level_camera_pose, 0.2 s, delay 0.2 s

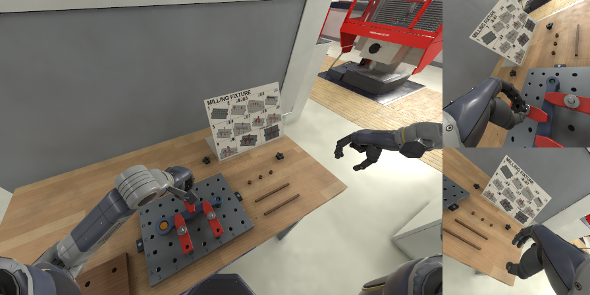R 396 388 321, 0 100 0, -44 0 90, 41, tips 15 19 124, 24 74 125, 7 75 126, -10 40 66, -21 39 60. L -122 500 278, 0 100 0, -30 0 -95, 25, tips 15 -25 124, 24 -63 125, 6 -67 125, -10 -43 56, -22 -42 51. Base. Head 0 46. Camera 1481, 0 72 70, 100 0 0
R599597330500600500456500590041t500500500i500500500m500500500r500500500l500500500 L469625319500600500470500405025t500500500i500500500m500500500r500500500l500500500 B500500500 E500500

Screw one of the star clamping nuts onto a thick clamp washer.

L469627320500600500468500405010t501488498i499504499m500507498
